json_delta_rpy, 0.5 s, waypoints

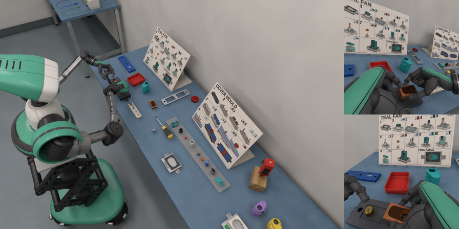R 492 304 69, 2 66 -75, 100 -2 1, 22, tips 16 19 124, 15 66 125, 7 45 63, -10 43 56, -22 42 51. L 442 368 128, -7 -81 -58, -100 8 1, 30, tips 15 -16 125, 16 -78 125, 6 -44 74, -10 -40 66, -22 -39 60. Base. Camera 169 -914 1237, 33 54 -77, 86 -51 1

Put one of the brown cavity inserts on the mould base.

{"right": {"position": {"x": 1.7, "y": -1.4, "z": -1.8}, "rotation": {"roll": -2.8, "pitch": -0.6, "yaw": 1.4}, "grip": 0.07, "thumb": {"thumb_x": 1.5, "thumb_y": 17.8, "thumb_z": -3.9}, "index": {"index_x": 3.0, "index_y": -17.6, "index_z": -5.6}, "middle": {"middle_x": 0.0, "middle_y": -0.2, "middle_z": 0.4}, "ring": {"ring_x": -0.2, "ring_y": 0.2, "ring_z": -0.2}, "little": {"little_x": 0.5, "little_y": -0.2, "little_z": 0.2}}, "left": {"position": {"x": -0.1, "y": -0.2, "z": 0.2}, "thumb": {"thumb_x": 0.1, "thumb_y": 0.1, "thumb_z": 0.0}, "index": {"index_x": 0.0, "index_y": -0.1, "index_z": 0.0}, "middle": {"middle_x": 0.0, "middle_y": -0.1, "middle_z": 0.0}, "ring": {"ring_x": 0.0, "ring_y": 0.0, "ring_z": 0.6}, "little": {"little_x": 1.0, "little_y": 0.5, "little_z": 0.1}}, "base": {"forward": -0.1, "left": -0.1, "turn_left": 0.0}}
